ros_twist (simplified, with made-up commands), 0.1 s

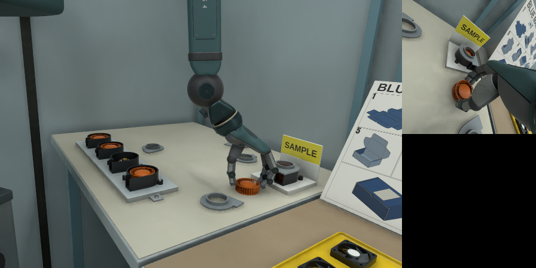R 272 -473 25, 0 0 -100, 38 -92 0, 53, tips 15 12 124, 24 78 125, 6 80 126. Base. Camera -354 -562 286, 92 31 -24, 33 -94 5

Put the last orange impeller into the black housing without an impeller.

twist: {linear: {x: 0.000, y: 0.000, z: 0.000}, angular: {x: 0.00, y: 0.00, z: 0.00}}
gripper: {position: 0.035}
thumb: {thumb_x: 0.005, thumb_y: 0.034, thumb_z: -0.001}
index: {index_x: -0.001, index_y: -0.017, index_z: 0.001}
middle: {middle_x: 0.000, middle_y: -0.013, middle_z: -0.001}
cmd_vel: {linear: {x: 0.000, y: 0.000}, angular: {z: 0.00}}
